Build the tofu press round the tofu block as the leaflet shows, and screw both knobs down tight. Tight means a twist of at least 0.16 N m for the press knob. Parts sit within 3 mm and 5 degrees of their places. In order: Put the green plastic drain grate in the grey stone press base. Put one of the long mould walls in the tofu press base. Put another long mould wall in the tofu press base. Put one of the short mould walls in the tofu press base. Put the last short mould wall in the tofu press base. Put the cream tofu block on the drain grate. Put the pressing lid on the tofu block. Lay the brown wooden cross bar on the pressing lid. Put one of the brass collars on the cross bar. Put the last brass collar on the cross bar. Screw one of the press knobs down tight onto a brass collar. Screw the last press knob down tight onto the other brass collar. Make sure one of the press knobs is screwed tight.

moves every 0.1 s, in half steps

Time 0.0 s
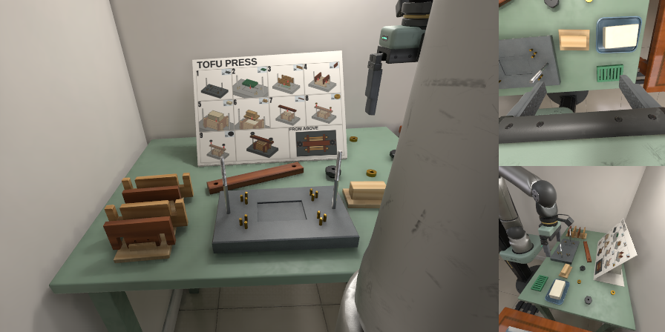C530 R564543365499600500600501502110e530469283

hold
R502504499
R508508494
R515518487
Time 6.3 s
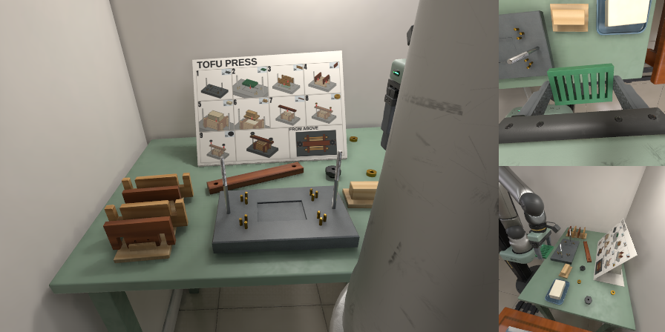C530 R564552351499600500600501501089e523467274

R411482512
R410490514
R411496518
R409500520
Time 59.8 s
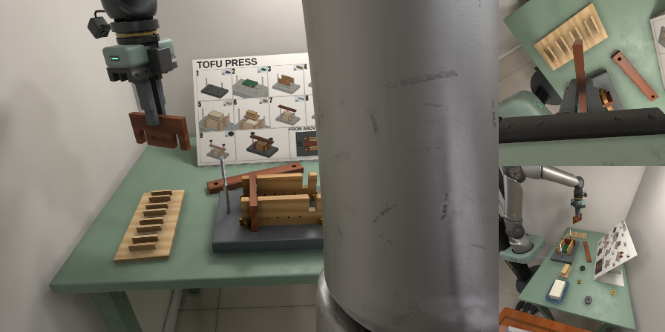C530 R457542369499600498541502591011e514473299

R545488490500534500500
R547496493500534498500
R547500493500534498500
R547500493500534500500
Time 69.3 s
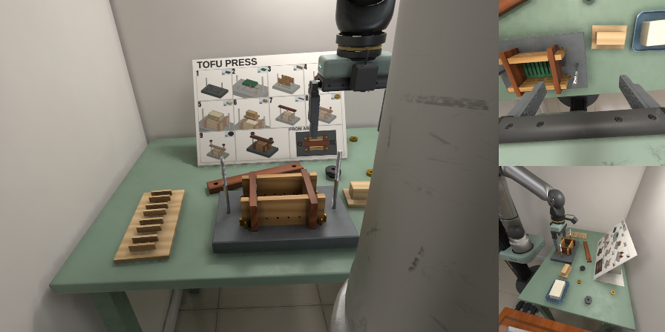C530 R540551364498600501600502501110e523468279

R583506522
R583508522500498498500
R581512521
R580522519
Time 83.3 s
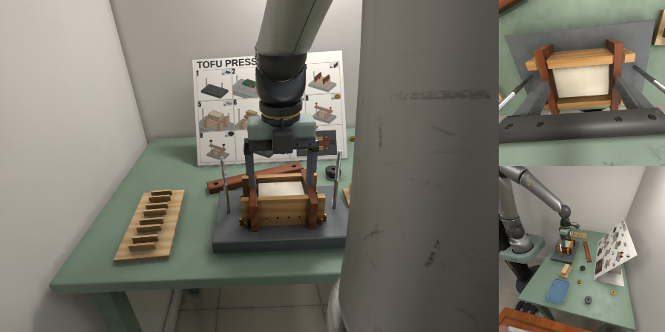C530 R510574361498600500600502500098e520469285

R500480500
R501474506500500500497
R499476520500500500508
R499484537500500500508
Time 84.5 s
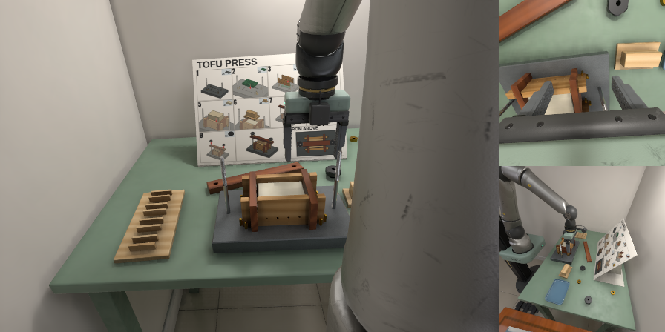C530 R530569375498600500600502497087e525471294

R579502498500504498500
R578504500500504500500
R578504502500504500500
R575506503500504500500
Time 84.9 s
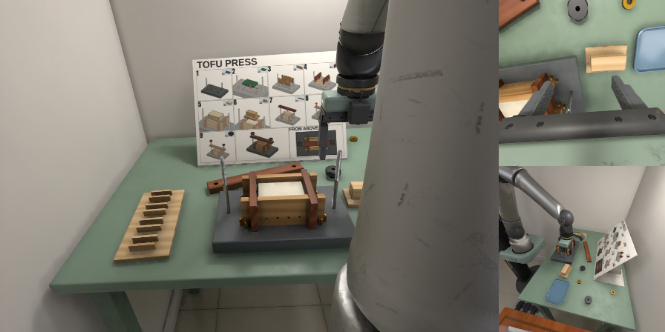C530 R547569375498600500600502494087e529472296

R563516503500504500500
R547530501
R527546498
R513558499
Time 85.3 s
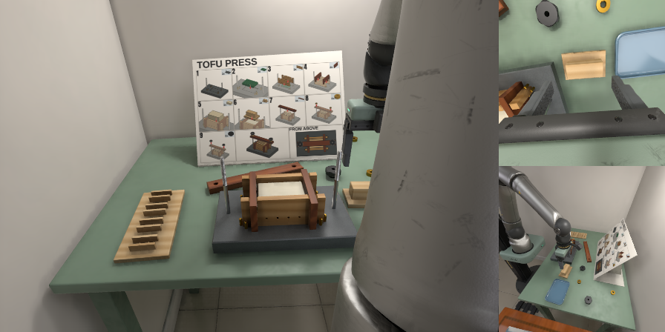C530 R558576375498600500600502493087e534474300

R504560501
R502554500
R502542500
R500532500
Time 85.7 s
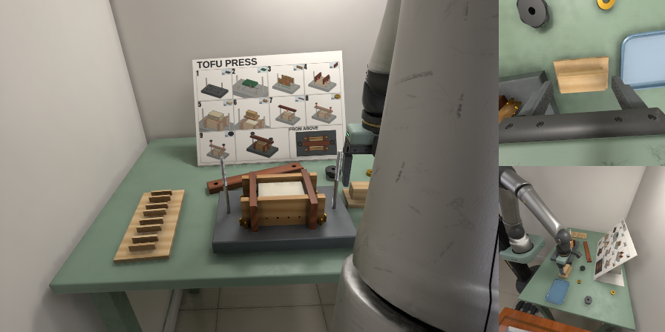C530 R559588375498600500600502493087e536477306

R500522498
R500514498
hold
hold
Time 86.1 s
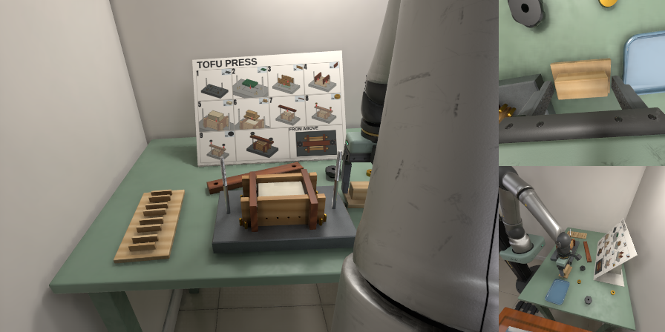C530 R559591375498600500600502493087e537478307

hold
R500500500500500500460
R500500500500500500460
R500500500500500500460
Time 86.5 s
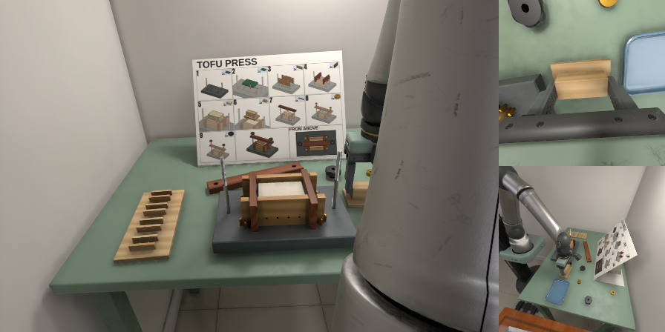C530 R559591375498600500600502493071e537478307

R500500500500500500490
R500500500500500500490
R500500500500500500490
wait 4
R500498502
R500494502
R500486500
R500478500
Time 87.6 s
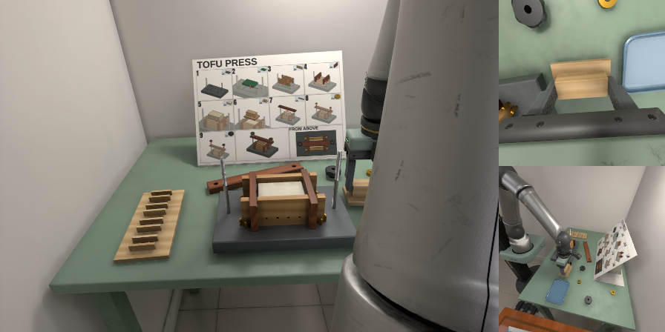C530 R559589375498600500600502493071e536478307

R502468500
R501456502
R500448502
R498444501
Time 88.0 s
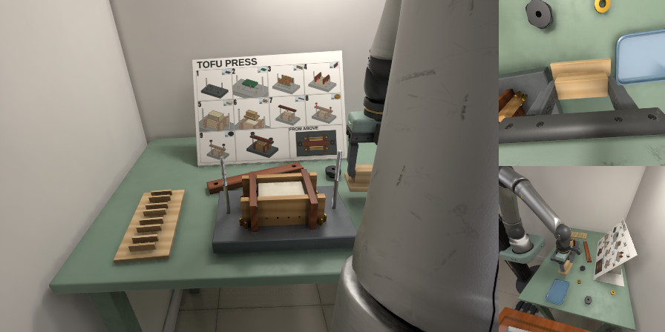C530 R559579376498600500600502493071e535475303

R489442502
R481448504
R468456505500496500500
R456466502500492500500
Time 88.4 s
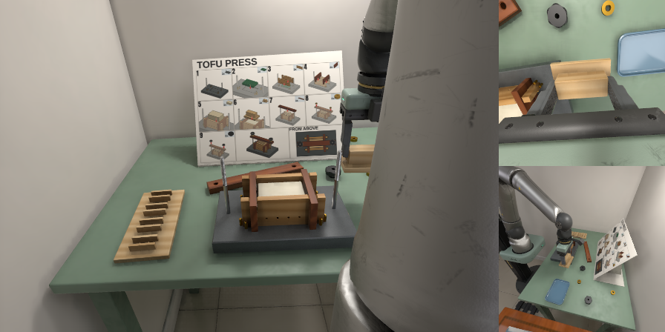C530 R553568376499600500600501495071e531473298

R446472502500490500500
R444480501500492500500
R441482498500494500500
R439486496
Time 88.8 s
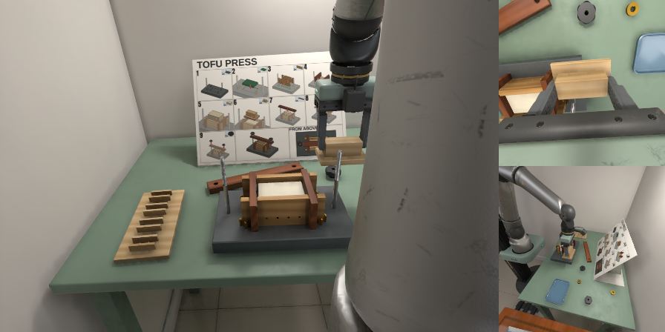C530 R540564376499600500600501500071e527471294

R437492497
R435498497
R433498495
R434498493
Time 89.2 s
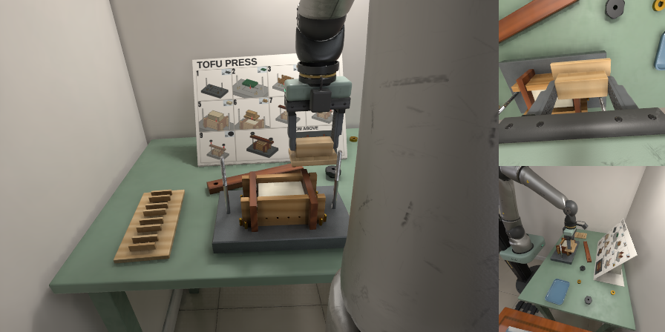C530 R528563375499600500600501500071e524470292

R435498495
R437500495
R443502489
R454502479
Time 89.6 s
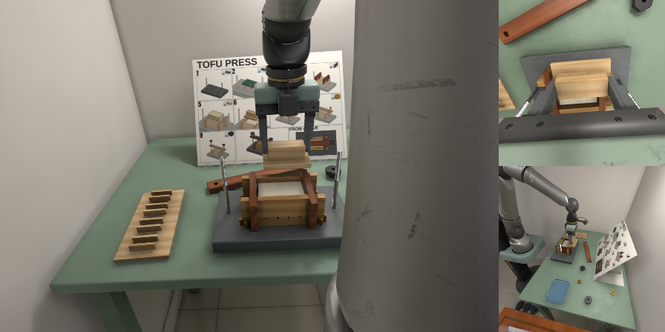C530 R514563374499600500600501500071e521470291

R469502464
R484504453
R497504452
R504506458
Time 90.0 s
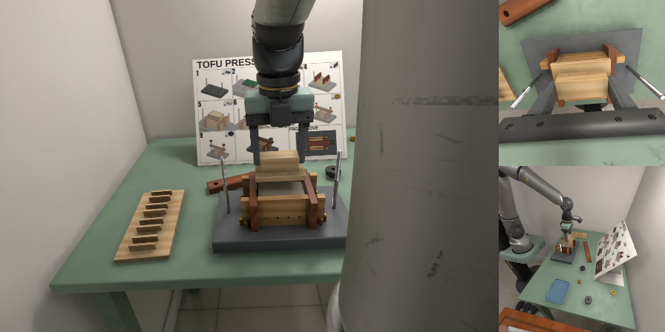C530 R510564363499600500600501500071e519468283

R505510472
R501514488
R501514496
R500510498
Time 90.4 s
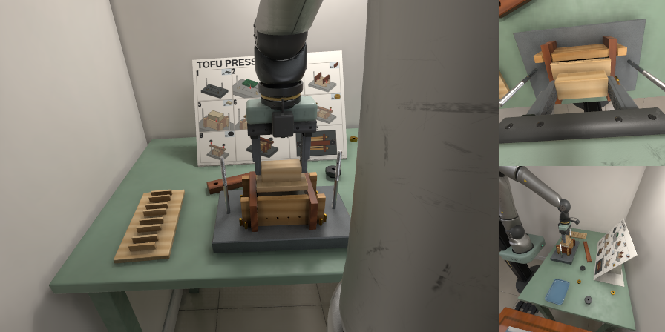C530 R510567360499600500600501500071e519468281

hold
hold
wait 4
R500502502
hold
